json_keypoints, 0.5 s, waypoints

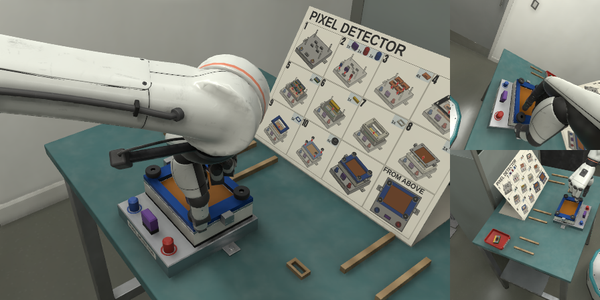R 454 -125 102, 2 -2 -100, 58 81 0, 22, tips 21 36 176, 22 96 178, 9 62 105, -14 57 94, -30 55 85. Base. Camera 68 -517 611, 61 52 -59, 64 -77 -2
{"arm": {"points": [451.6, -122.6, 221.5, 442.1, -141.7, 101.6, 466.2, -107.9, 101.5], "thumb": [21.3, 36.2, 176.4], "index": [21.6, 96.4, 178.2], "middle": [9.1, 61.6, 105.2], "ring": [-14.0, 57.1, 93.8], "little": [-30.3, 55.2, 84.7]}, "base": [0.0, 0.0, 0.000]}

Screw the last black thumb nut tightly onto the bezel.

{"arm": {"points": [454.6, -125.1, 216.8, 447.2, -145.1, 96.8, 461.4, -105.6, 96.7], "thumb": [21.1, 36.0, 176.4], "index": [21.4, 95.9, 178.1], "middle": [8.7, 62.2, 105.0], "ring": [-14.1, 57.6, 93.4], "little": [-30.1, 55.2, 84.7]}, "base": [0.1, 0.1, 0.000]}
